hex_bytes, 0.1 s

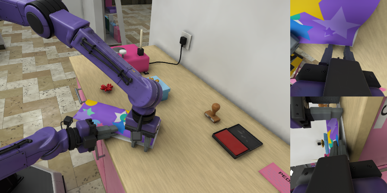R -79 498 450, 84 23 50, -9 95 -29, 5. L 18 503 398, -1 100 -3, 94 0 -35, 34. Camera 517, 4 60 80, 100 -7 0

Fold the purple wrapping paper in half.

800800800800800800FEA800800800800800800A3B
